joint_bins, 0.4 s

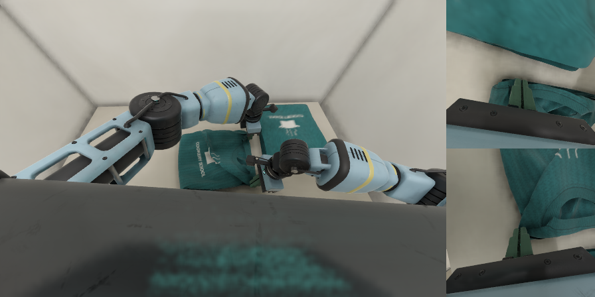R joints 71 44 -82 124 -115 71 -21, 329 -95 842, -5 34 -94, 99 14 0, 2. L joints 95 -11 -101 43 90 -71 -27, 545 -87 845, 1 -8 -100, -99 -14 0, 2. Torso joints 470. Base. Camera 140 5 1375, 53 4 -85, 7 -100 0

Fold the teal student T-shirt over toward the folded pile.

127 128 127 127 127 127 127 51 126 126 128 123 128 129 125 51 128 128 128 128
